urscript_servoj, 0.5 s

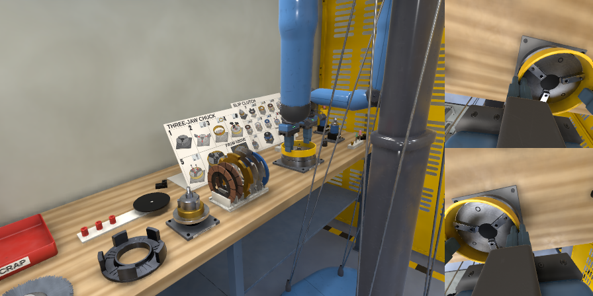R joints -7 -5 97 0 -92 -4, 404 -174 95, 0 0 -100, 20 -98 0, 6. L joints -39 4 88 1 -92 52, 369 -23 96, -2 0 -100, 22 -97 0, 5. Torso joints 844. Base. Camera -531 811 533, 83 -45 -33, -50 -87 -7
servoj([-0.1292, -0.0791, 1.6883, -0.0024, -1.6120, -0.0766]) # right
rq_move(240) # right
servoj([-0.6856, 0.0615, 1.5347, 0.0094, -1.6092, 0.9111]) # left
rq_move(240) # left
set_torso([0.844])
set_base([0.000, 0.000, 0.0000])

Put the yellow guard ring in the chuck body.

servoj([-0.1336, -0.0694, 1.6151, -0.0005, -1.5463, -0.0775]) # right
rq_move(255) # right
servoj([-0.6893, 0.0651, 1.4724, 0.0035, -1.5444, 0.9156]) # left
rq_move(254) # left
set_base([0.000, 0.000, 0.0003])
